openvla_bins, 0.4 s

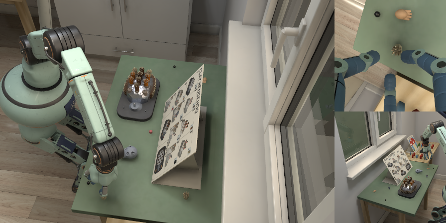R -237 258 1205, -25 55 79, 94 34 5, 35, tips 0 -26 147, 23 13 147, -22 13 147. Base. Camera 1210, 2 -63 -78

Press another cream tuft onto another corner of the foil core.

128 144 145 128 131 131 64 128 128 128 128 128 128 128 128 128 128 128 128
